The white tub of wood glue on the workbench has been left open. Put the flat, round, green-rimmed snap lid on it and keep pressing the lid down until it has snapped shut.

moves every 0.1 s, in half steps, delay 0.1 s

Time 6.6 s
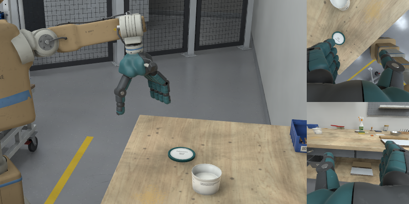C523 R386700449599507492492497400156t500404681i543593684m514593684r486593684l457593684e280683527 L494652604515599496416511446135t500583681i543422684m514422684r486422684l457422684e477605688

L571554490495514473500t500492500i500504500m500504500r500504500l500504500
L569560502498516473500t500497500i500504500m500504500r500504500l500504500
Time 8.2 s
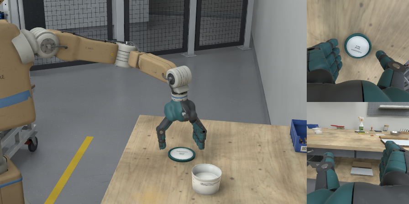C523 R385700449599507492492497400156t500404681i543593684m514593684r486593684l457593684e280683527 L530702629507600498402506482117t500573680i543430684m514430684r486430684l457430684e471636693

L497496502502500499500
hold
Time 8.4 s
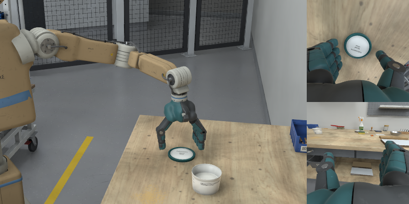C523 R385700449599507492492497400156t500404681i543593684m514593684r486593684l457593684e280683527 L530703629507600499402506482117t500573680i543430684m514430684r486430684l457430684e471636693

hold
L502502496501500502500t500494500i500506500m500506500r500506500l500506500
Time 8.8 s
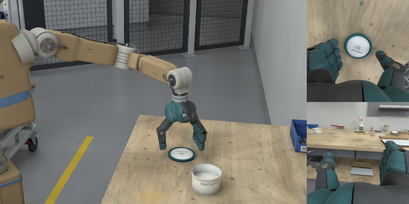C523 R385700449599507492492497400156t500404681i543593684m514593684r486593684l457593684e280683527 L532704628504600499402504483108t500569680i543435684m514435684r486435684l457435684e471640689

L503524493501500506500t500488500i500512500m500512500r500512500l500512500
L499518498t500488500i500512500m500512500r500512500l500512500
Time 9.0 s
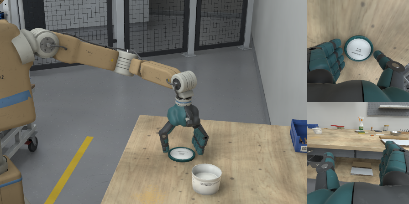C523 R386700449599507492492497400156t500404681i543593684m514593684r486593684l457593684e280683527 L532707627502600500402502482097t500564680i543441684m514441684r486441684l457441684e471643687

L496512500t500488500i500512500m500512500r500512500l500512500
L495504503t500488500i500512500m500512500r500512500l500512500
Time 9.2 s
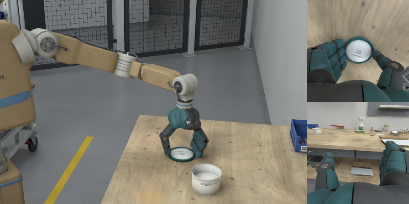C523 R386700449599507492492497400156t500404681i543593684m514593684r486593684l457593684e280683527 L533709627501600500402501483083t500558680i543449684m514449684r486449684l457449684e471645685

Lt500488500i500512500m500512500r500512500l500512500
L498506504t500488500i500505500m500501500r500501500l500505500
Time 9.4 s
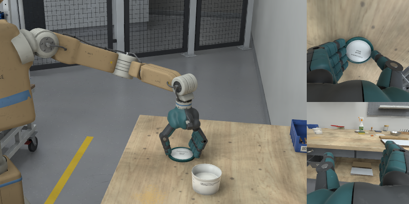C523 R385700449599507492492497400156t500404681i543593684m514593684r486593684l457593684e280683527 L532708627502600500402502483073t500554680i543454684m514454684r486454684l457454684e471645685

Lt500488500i500505500m500498500r500498500l500505500
Lt500499500i500506500l500506500
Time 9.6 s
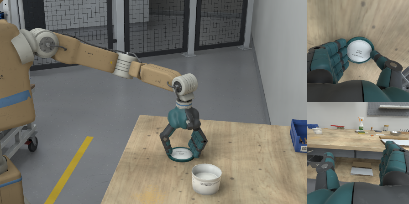C523 R385700449599507492492497400156t500404681i543593684m514593684r486593684l457593684e280683527 L532708627502600500402502483073t500553680i543454684m514454684r486454684l457454684e471645685

Lt500501500i500505500l500505500
hold
Li500506500l500506500
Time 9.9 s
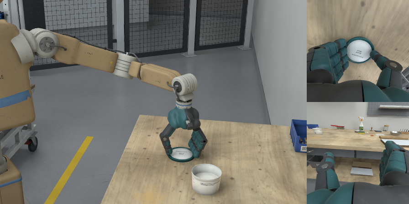C523 R385700449599507492492497400156t500404681i543593684m514593684r486593684l457593684e280683527 L533708627502600500402502483073t500554680i543455684m514455684r486455684l457455684e471645685

L497506502
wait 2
L496486500501500497500
L496462498498500492500
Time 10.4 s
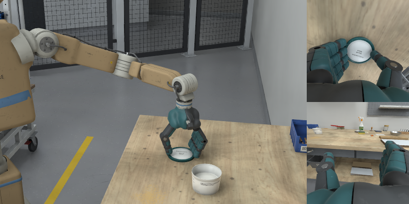C523 R385700449599507492492497400156t500404681i543593684m514593684r486593684l457593684e280683527 L533708627502600500402502483073t500554680i543455684m514455684r486455684l457455684e471645685

L503430489496500482500t500497500i500501500m500501500r500501500l500501500
L503410477496500474500t500492499i500503499m500503499r500503499l500503499
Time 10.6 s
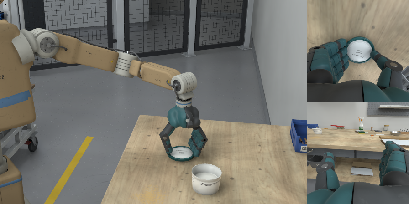C523 R386700449599507492492497400156t500404681i543593684m514593684r486593684l457593684e280683527 L533704626506600499402505483073t500555680i543456684m514455684r486455684l457456684e472639689

L507404458493500474500t500487499i500505499m500505499r500505499l500505499
L515412440492500479500t500486499i500506499m500506499r500506499l500506499
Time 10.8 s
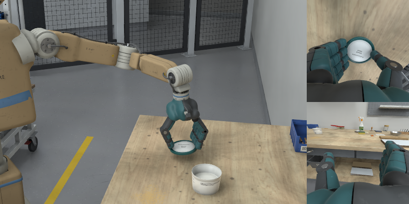C523 R386700449599507492492497400156t500404681i543593684m514593684r486593684l457593684e280683527 L533697624514599498402513483073t500554680i543455684m514455684r486455684l457456684e472635690

L523426423493500488500
L529440412496500498500
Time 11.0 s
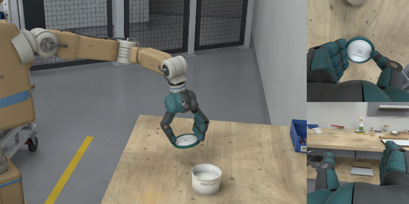C523 R385700449599507492492497400156t500404681i543593684m514593684r486593684l457593684e280683527 L535687618522597496404521482073t500554680i543455684m514455684r486455684l457455684e474632689

L532456403498500508500
L531470397501500518500
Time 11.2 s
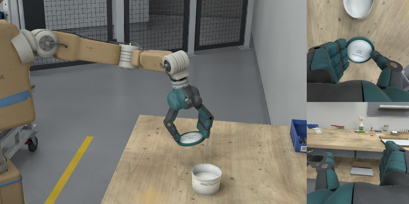C523 R386700449599507492492497400156t500404681i543593684m514593684r486593684l457593684e280683527 L540679606523597494404521481073t500554680i543455684m514455684r486455684l457456684e479640671

L525484403506502522500
L520492410509502523500
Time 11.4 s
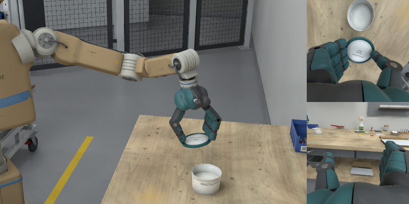C523 R386700449599507492492497400156t500404681i543593684m514593684r486593684l457593684e280683527 L544677595515599494403513481073t500554680i543455684m514455684r486455684l457456684e482642652

L514500431510502520500
L507504449508502516500
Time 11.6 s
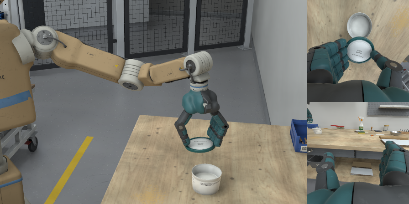C523 R386700449599507491492497400156t500404681i543593684m514593684r486593684l457593684e280683528 L547677587505600497402505482073t500554680i543455684m514455684r486455684l457456684e483639636

L500504472505502509500
hold
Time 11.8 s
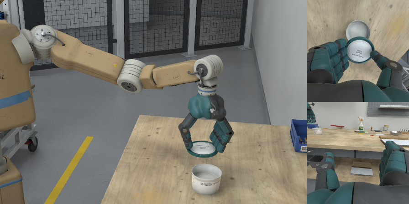C523 R385700449599507491492497400156t500404681i543593684m514593684r486593684l457593684e280683528 L548677582499600499402499482073t500554680i543455684m514455684r486455684l457456684e482635628

L494498501
hold
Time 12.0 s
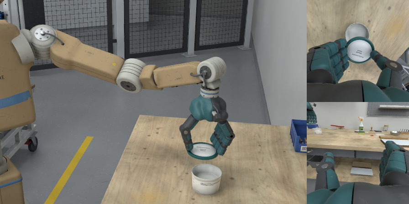C523 R385700449599507492492497400156t500404681i543593684m514593684r486593684l457593684e280683528 L548678581499600500402499483073t500554680i543455684m514455684r486455684l457455684e482636628

hold
hold
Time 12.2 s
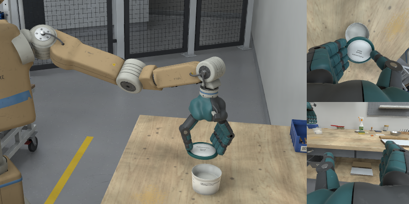C523 R385700449599507492492497400156t500404681i543593684m514593684r486593684l457593684e280683528 L548678582500600500402500483073t500554680i543455684m514455684r486455684l457455684e482636628

L496496500
L492492502
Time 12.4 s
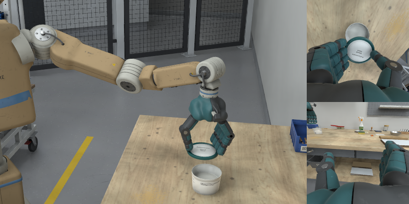C523 R385700449599507492492497400156t500404681i543593684m514593684r486593684l457593684e280683528 L548678581500600500402500483073t500554680i543455684m514455684r486455684l457455684e482636628

R497496502
hold
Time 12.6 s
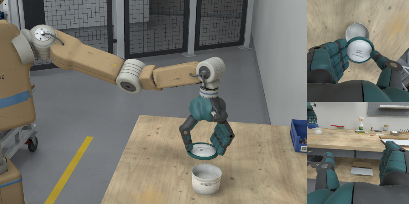C523 R386700449599507492492497400156t500404681i543593684m514593684r486593684l457593684e280683528 L547677581500600500402500483073t500554680i543455684m514455684r486455684l457455684e482636628

hold
hold
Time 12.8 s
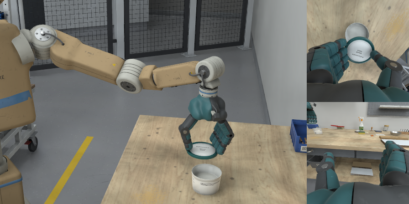C523 R385700449599507492492497400156t500404681i543593684m514593684r486593684l457593684e280683528 L547677582500600500402500483073t500554680i543455684m514455684r486455684l457455684e482636628

hold
L494496501
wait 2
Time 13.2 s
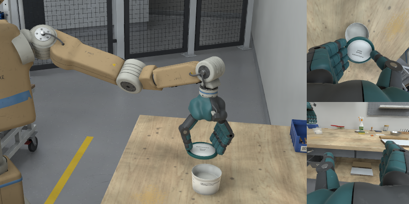C523 R386700449599507492492497400156t500404681i543593684m514593684r486593684l457593684e280683528 L547677581500600500402500483073t500554680i543455684m514455684r486455684l457455684e482636628

hold
L504508479
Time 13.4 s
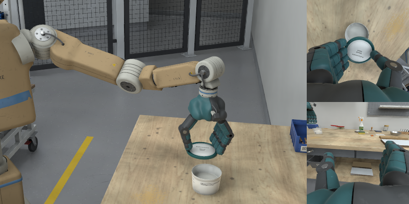C523 R385700449599507492492497400156t500404681i543593684m514593684r486593684l457593684e280683528 L547677581500600500402500483073t500554680i543455684m514455684r486455684l457455684e482636628

L510520459
L509530453501500497500
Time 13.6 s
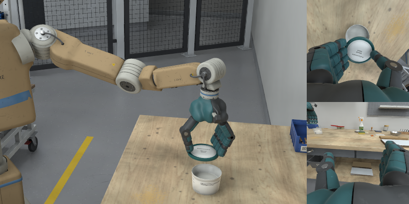C523 R385700449599507492492497400156t500404681i543593684m514593684r486593684l457593684e280683528 L549680577499600500402499482073t500554680i543455684m514455684r486455684l457455684e482634622

L506534464
L502534480
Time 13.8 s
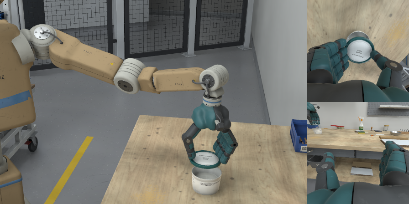C523 R386700449599507492492498400156t500404681i543593684m514593684r486593684l457593684e280683528 L550684573500600500402500482073t500554680i543455684m514455684r486455684l457455684e480632617

L499528494
L497522502
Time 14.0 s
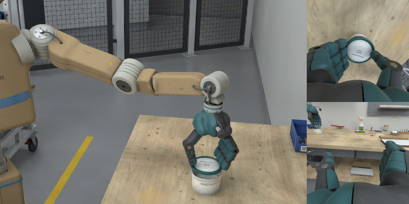C523 R385700449599507492492497400156t500404681i543593684m514593684r486593684l457593684e280683528 L551688572500600500402500482073t500554680i543455684m514455684r486455684l457455684e480632615

L494514501
hold
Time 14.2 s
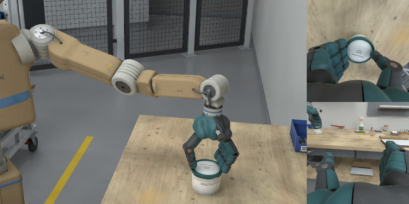C523 R385700449599507492492497400156t500404681i543593684m514593684r486593684l457593684e280683528 L551690571500600500402500482073t500554680i543455684m514455684r486455684l457455684e480633615

L492498502499500498500
hold
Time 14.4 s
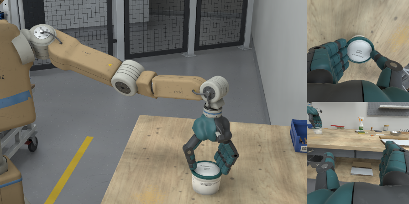C523 R385700449599507492492497400156t500404681i543593684m514593684r486593684l457593684e280683528 L551690571501600500402501482073t500554680i543455684m514455684r486455684l457455684e479633615

hold
hold
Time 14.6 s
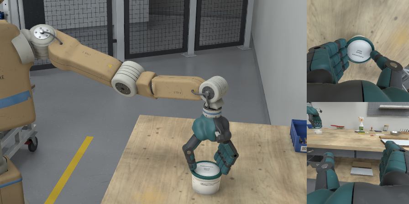C523 R385700449599507492492497400156t500404681i543593684m514593684r486593684l457593684e280683528 L551690571501600500402501483073t500554680i543455684m514455684r486455684l457455684e479634616

hold
L493494504
hold
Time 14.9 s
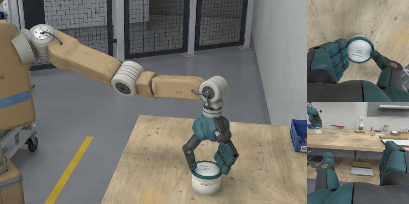C523 R385700449599507492492497400156t500404681i543593684m514593684r486593684l457593684e280683528 L551690571501600500402501483073t500554680i543455684m514455684r486455684l457455684e480634616

L493494504
L493494504
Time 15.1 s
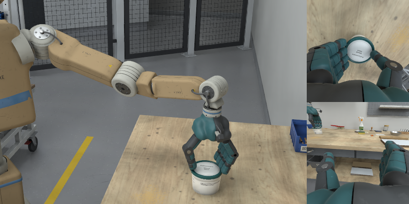C523 R385700449599507492492497400156t500404681i543593684m514593684r486593684l457593684e280683528 L551690572501600500402501482073t500554680i543455684m514455684r486455684l457455684e480634616

hold
hold
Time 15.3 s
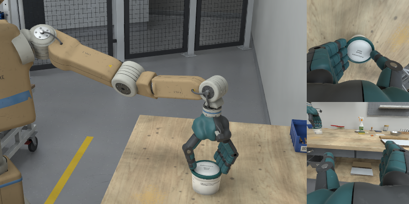C523 R385700449599507492492497400156t500404681i543593684m514593684r486593684l457593684e280683528 L551690572501600500402501482073t500554680i543455684m514455684r486455684l457455684e480634617

L495500503
L495502503
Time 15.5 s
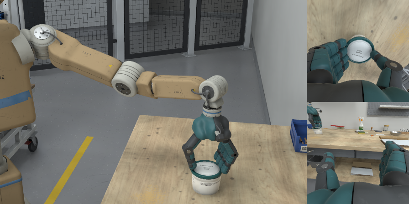C523 R385700449599507492492497400156t500404681i543593684m514593684r486593684l457593684e280683528 L551690572501600500402501482073t500554680i543455684m514455684r486455684l457455684e480634617

L494504501
L494504501
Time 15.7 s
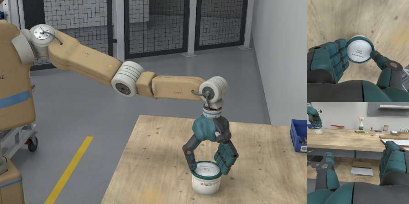C523 R385700449599507492492497400156t500404681i543593684m514593684r486593684l457593684e280683528 L551691572501600500402501482073t500554680i543455684m514455684r486455684l457455684e479634616

L492506502
L493512504
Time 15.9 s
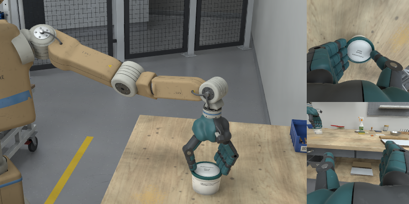C523 R385700449599507492492497400156t500404681i543593684m514593684r486593684l457593684e280683528 L551691572501600500402501482073t500554680i543455684m514455684r486455684l457455684e479634616

L493516504
L493516504
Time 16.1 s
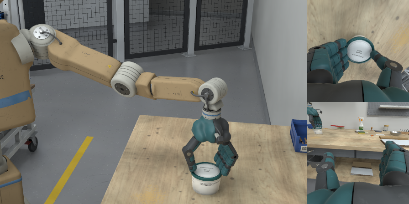C523 R385700449599507492492497400156t500404681i543593684m514593684r486593684l457593684e280683528 L551693572501600500402501482073t500554680i543455684m514455684r486455684l457455684e479635616

L493518504
L493522504
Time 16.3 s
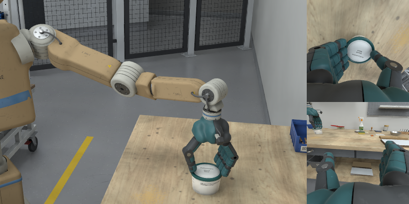C523 R385700449599507492492497400156t500404681i543593684m514593684r486593684l457593684e280683528 L551693572502600499402501482073t500554680i543455684m514455684r486455684l457456684e479634616

L493526504
L493528504
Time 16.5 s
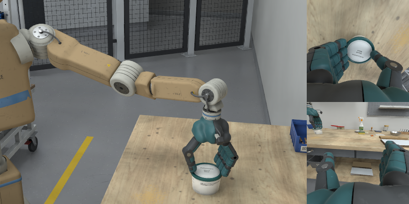C523 R385700449599507492492498400156t500404681i543593684m514593684r486593684l457593684e280683527 L551693572502600499402502482073t500554680i543456684m514455684r486455684l457456684e479634615

hold
hold
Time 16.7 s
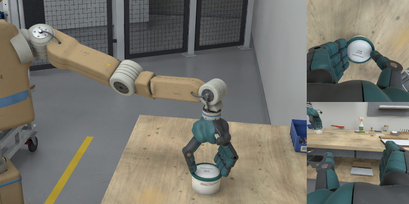C523 R385700449599507492492498400156t500404681i543593684m514593684r486593684l457593684e280683527 L551693572502600499402502482073t500554680i543456684m514456684r486456684l457456684e479633615

L493518504
L493506504
L493498504
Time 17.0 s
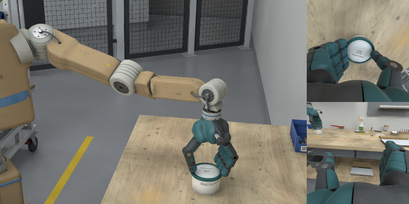C523 R385700449599507492492498400156t500404681i543593684m514593684r486593684l457593684e280683527 L551693571502600499402501482073t500554680i543456684m514456684r486456684l457456684e479633615

L493492504
hold
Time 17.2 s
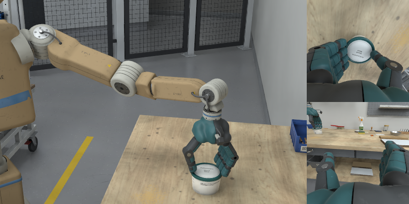C523 R386700449599507492492498400156t500404681i543593684m514593684r486593684l457593684e280683527 L551693571501600500402501482073t500554680i543456684m514456684r486456684l457456684e479634615

hold
hold
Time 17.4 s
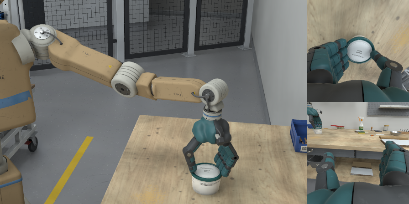C523 R386700449599507492492497400156t500404681i543593684m514593684r486593684l457593684e280683528 L551693571501600500402501482073t500554680i543456684m514456684r486456684l457456684e479635616

hold
L491490505
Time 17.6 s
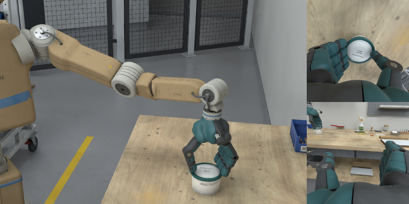C523 R385700449599507492492497400156t500404681i543593684m514593684r486593684l457593684e280683528 L551693572501600500402501483073t500554680i543456684m514456684r486456684l457456684e479635616

hold
hold
